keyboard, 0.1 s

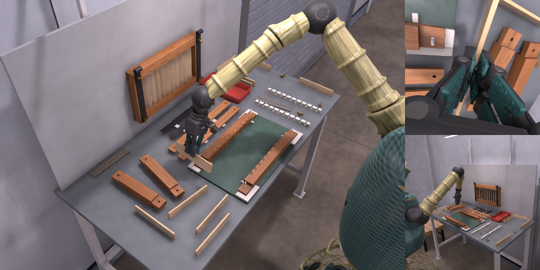R -45 1000 962, -19 95 -24, -66 -31 -69, 5. Base. Camera 1127, 0 69 72, 100 0 0

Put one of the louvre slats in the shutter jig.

> d22 f2 w8 k2 j2 x5
